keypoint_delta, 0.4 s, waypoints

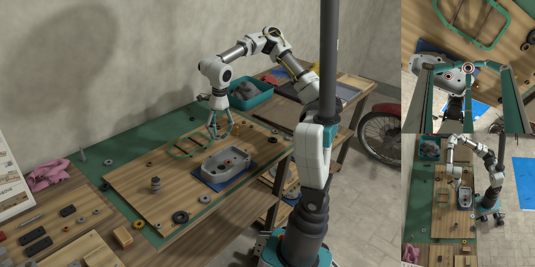R 96 758 1105, 2 100 0, 72 -2 70, 31, tips 0 -21 199, 19 11 199, -19 12 200. Base. Camera 872, 2 56 83, 100 -3 0

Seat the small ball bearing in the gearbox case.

R508500419511500510489501489t500504499i493497498m509496497 B500500500
